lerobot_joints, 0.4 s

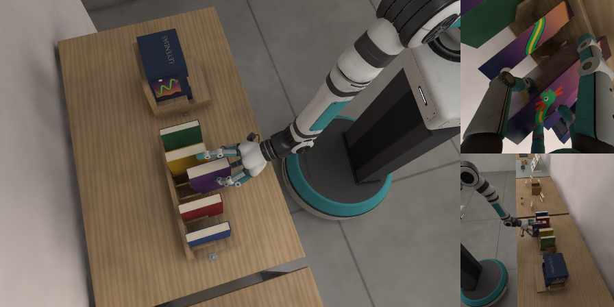R joints -22 58 108 15 -52 -94, 710 208 156, 90 14 -41, -15 99 0, 30, tips 0 -23 145, 96 -31 142, 11 20 144, -11 20 145, -94 -30 142. Torso joints 880. Base. Camera 724 473 1039, -6 -34 -94, -99 14 2
{"j1.pos": -22.0, "j2.pos": 57.5, "j3.pos": 108.4, "j4.pos": 15.0, "j5.pos": -52.2, "j6.pos": -93.6, "grip.pos": 19, "thumb_x.pos": 0.0, "thumb_y.pos": -23.3, "thumb_z.pos": 144.9, "index_x.pos": 96.4, "index_y.pos": -31.4, "index_z.pos": 141.6, "middle_x.pos": 10.6, "middle_y.pos": 20.1, "middle_z.pos": 144.4, "ring_x.pos": -11.1, "ring_y.pos": 19.9, "ring_z.pos": 144.8, "little_x.pos": -94.0, "little_y.pos": -30.4, "little_z.pos": 142.5, "t1.pos": 879.9, "forward.pos": 0.0, "left.pos": 0.0, "turn_left.pos": 0.0}

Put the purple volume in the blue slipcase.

{"j1.pos": -24.4, "j2.pos": 51.0, "j3.pos": 123.3, "j4.pos": 17.7, "j5.pos": -62.1, "j6.pos": -91.8, "grip.pos": 9, "thumb_x.pos": 0.0, "thumb_y.pos": 5.9, "thumb_z.pos": 124.8, "index_x.pos": 89.1, "index_y.pos": -29.3, "index_z.pos": 145.2, "middle_x.pos": 2.6, "middle_y.pos": -4.7, "middle_z.pos": 130.0, "ring_x.pos": -2.8, "ring_y.pos": -6.0, "ring_z.pos": 129.7, "little_x.pos": -88.9, "little_y.pos": -28.7, "little_z.pos": 145.0, "t1.pos": 880.1, "forward.pos": 0.1, "left.pos": 0.1, "turn_left.pos": 0.0}
